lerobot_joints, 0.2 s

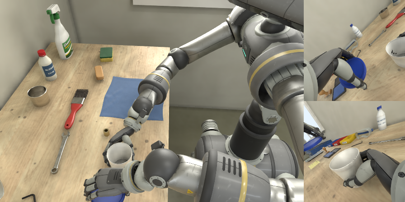R joints 76 -5 -81 67 -138 18 -89, 602 324 39, -22 88 -42, 97 24 0, 62, tips 13 2 105, 17 77 105, 3 76 105, -10 74 102, -23 73 92. L joints -31 92 47 102 80 -44 15, 599 464 145, 18 -1 -98, -98 6 -18, 77, tips 13 6 104, 18 -83 106, 3 -84 106, -11 -83 102, -24 -80 90. Torso joints 216. Camera 483 703 696, 4 -71 -70, -100 -6 1
{"right_j1.pos": 75.6, "right_j2.pos": -4.7, "right_j3.pos": -81.2, "right_j4.pos": 66.6, "right_j5.pos": -137.6, "right_j6.pos": 18.2, "right_j7.pos": -88.7, "right_grip.pos": 77, "right_thumb_x.pos": 12.7, "right_thumb_y.pos": 1.7, "right_thumb_z.pos": 104.6, "right_index_x.pos": 17.4, "right_index_y.pos": 76.9, "right_index_z.pos": 105.4, "right_middle_x.pos": 3.3, "right_middle_y.pos": 76.3, "right_middle_z.pos": 105.4, "right_ring_x.pos": -10.3, "right_ring_y.pos": 74.4, "right_ring_z.pos": 102.3, "right_little_x.pos": -22.9, "right_little_y.pos": 73.1, "right_little_z.pos": 92.0, "left_j1.pos": -31.0, "left_j2.pos": 91.7, "left_j3.pos": 47.3, "left_j4.pos": 102.4, "left_j5.pos": 80.2, "left_j6.pos": -44.2, "left_j7.pos": 15.1, "left_grip.pos": 96, "left_thumb_x.pos": 12.7, "left_thumb_y.pos": 6.4, "left_thumb_z.pos": 104.4, "left_index_x.pos": 18.1, "left_index_y.pos": -83.3, "left_index_z.pos": 105.9, "left_middle_x.pos": 3.1, "left_middle_y.pos": -83.6, "left_middle_z.pos": 105.7, "left_ring_x.pos": -11.2, "left_ring_y.pos": -83.3, "left_ring_z.pos": 102.2, "left_little_x.pos": -23.9, "left_little_y.pos": -79.8, "left_little_z.pos": 89.8, "t1.pos": 215.7}

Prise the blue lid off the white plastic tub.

{"right_j1.pos": 75.6, "right_j2.pos": -4.7, "right_j3.pos": -81.2, "right_j4.pos": 66.6, "right_j5.pos": -137.6, "right_j6.pos": 18.2, "right_j7.pos": -88.7, "right_grip.pos": 61, "right_thumb_x.pos": 13.3, "right_thumb_y.pos": 6.6, "right_thumb_z.pos": 104.6, "right_index_x.pos": 17.3, "right_index_y.pos": 74.3, "right_index_z.pos": 105.4, "right_middle_x.pos": 3.3, "right_middle_y.pos": 75.3, "right_middle_z.pos": 105.4, "right_ring_x.pos": -10.9, "right_ring_y.pos": 73.4, "right_ring_z.pos": 102.3, "right_little_x.pos": -22.9, "right_little_y.pos": 72.9, "right_little_z.pos": 92.0, "left_j1.pos": -31.1, "left_j2.pos": 91.7, "left_j3.pos": 47.3, "left_j4.pos": 102.4, "left_j5.pos": 80.1, "left_j6.pos": -44.2, "left_j7.pos": 15.1, "left_grip.pos": 77, "left_thumb_x.pos": 10.8, "left_thumb_y.pos": -30.8, "left_thumb_z.pos": 105.5, "left_index_x.pos": 15.9, "left_index_y.pos": -68.3, "left_index_z.pos": 108.0, "left_middle_x.pos": 3.6, "left_middle_y.pos": -67.5, "left_middle_z.pos": 104.7, "left_ring_x.pos": -8.7, "left_ring_y.pos": -73.3, "left_ring_z.pos": 103.1, "left_little_x.pos": -22.7, "left_little_y.pos": -78.1, "left_little_z.pos": 90.4, "t1.pos": 215.7}
